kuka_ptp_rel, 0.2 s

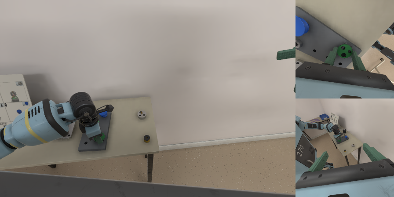R joints 62 87 -34 116 -35 62 -52, 365 -284 434, 24 88 -41, 97 -24 4, 110. L joints 50 47 -58 111 -121 94 -8, 387 246 42, 0 0 -100, -88 -48 0, 45. Torso joints 515. Base. Head 4 46. Camera 96 6 601, 69 5 -72, 7 -100 0

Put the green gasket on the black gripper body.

L: PTP_REL {A1 0.37, A2 0.14, A3 0.41, A4 0.58, A5 0.52, A6 0.75, A7 0.74}
L: GRIP(35.8)
